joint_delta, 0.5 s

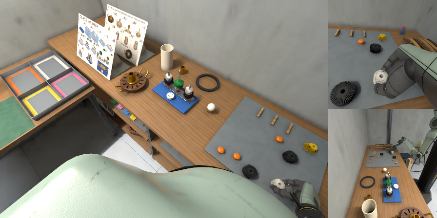R joints 50 3 121 32 -92 -2, 476 -241 67, 21 36 -91, 87 -49 0, 20, tips 19 28 148, 20 82 150, 8 53 84, -13 48 75. Torso joints 658. Base. Camera 83 47 767, 42 38 -82, 67 -74 0

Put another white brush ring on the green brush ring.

R318464630387482684485t501516497i502485496m500500493r500501494
